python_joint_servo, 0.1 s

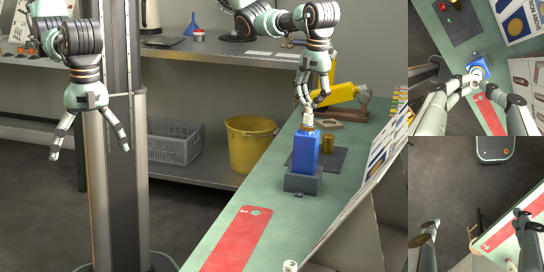R joints 24 0 81 0 -105 -90, 545 -238 253, 0 0 -100, 0 100 0, 126, tips 0 -75 146, 12 74 147, -12 74 147. L joints 13 24 92 -157 110 16, 459 381 256, -10 2 -99, 96 27 -9, 10, tips 0 13 145, 12 -14 147, -12 -14 147. Torso joints 945. Base. Camera 1629 -481 690, -85 40 -35, 42 91 1
right.servo_j([0.426, 0.001, 1.411, -0.001, -1.836, -1.571])
right.gripper.move(0.126)
right.move_thumb(0.000, -0.075, 0.146)
right.move_index(0.012, 0.074, 0.147)
right.move_middle(-0.012, 0.074, 0.147)
left.servo_j([0.232, 0.416, 1.601, -2.747, 1.928, 0.275])
left.gripper.move(0.010)
left.move_thumb(0.000, 0.013, 0.145)
left.move_index(0.012, -0.014, 0.147)
left.move_middle(-0.012, -0.014, 0.147)
torso.move(0.945)
base.move(0.000, 0.000, 0.000)

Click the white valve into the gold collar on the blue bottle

left.servo_j([0.231, 0.409, 1.588, -2.757, 1.915, 0.270])
left.gripper.move(0.000)
left.move_thumb(0.000, 0.008, 0.143)
left.move_index(0.012, -0.008, 0.145)
left.move_middle(-0.012, -0.010, 0.145)
